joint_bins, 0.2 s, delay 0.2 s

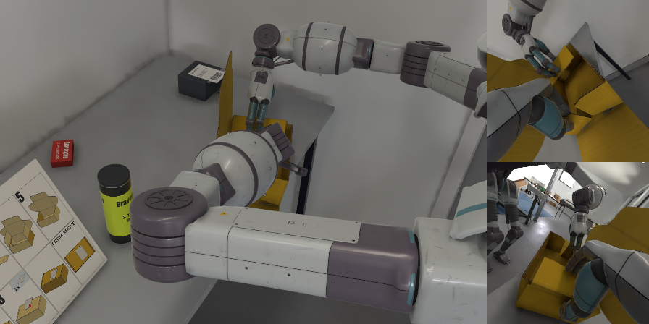R joints 81 54 -58 70 -59 90 87, 709 -376 901, -5 21 -98, -22 95 22, 75, tips 12 7 152, 30 99 155, 7 105 155. L joints 109 18 -108 108 35 -54 41, 659 -167 876, 35 17 -92, -45 90 0, 0, tips 22 -49 152, 29 -65 154, 7 -65 154. Torso joints 472. Base. Camera 204 752 1810, 33 -69 -65, -88 -47 4

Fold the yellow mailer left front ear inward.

134 124 124 121 120 138 118 144 128 128 128 128 128 128 128 125 128 128 128 128 128 128 128 128 0 128 128 128 128 128 128 128 128 128 128 128 128 128
